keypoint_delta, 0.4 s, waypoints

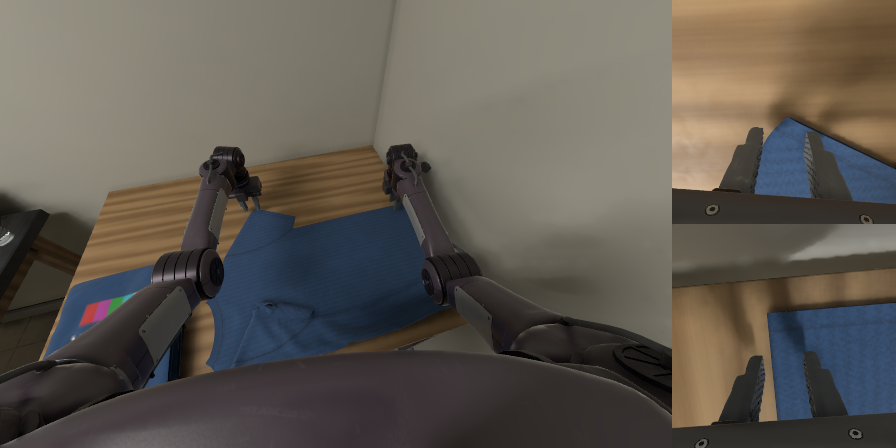R 212 614 536, 13 99 3, 28 0 -96, 31. L -301 615 517, 0 100 0, 99 0 15, 33. Base. Head -5 54. Camera 646, 0 81 58, 100 0 0

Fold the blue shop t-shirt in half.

R509510486500499502500500502 L515510489495501513503500486 B500500500
